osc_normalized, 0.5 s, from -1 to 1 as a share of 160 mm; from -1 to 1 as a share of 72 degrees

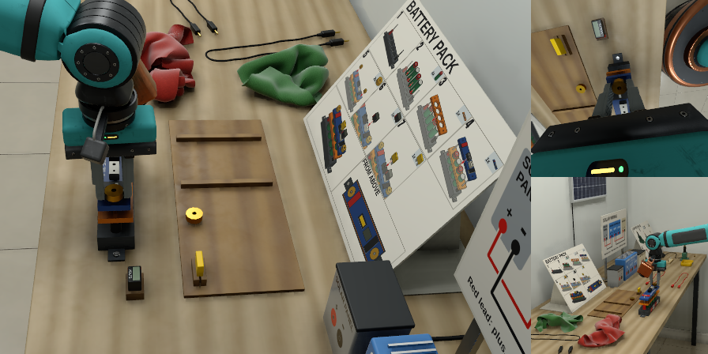R 595 -72 107, 1 0 -100, -100 -10 -1, 24. Camera 648 -741 719, 17 74 -65, 99 -13 11

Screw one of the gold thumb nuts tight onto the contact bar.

[-0.001, -0.004, 0.001, 0.002, 0.006, -0.691, 1.00]
